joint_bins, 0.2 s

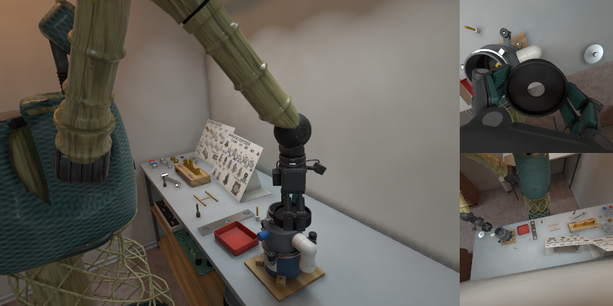R joints 164 28 -21 120 -32 -38 28, 546 -523 277, 0 -1 -100, -52 -85 0, 96. Torso joints 659. Base. Camera 175 -1021 667, 36 88 -32, 91 -40 -7

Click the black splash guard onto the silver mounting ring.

126 118 142 130 136 125 138 192 128 128 128 128
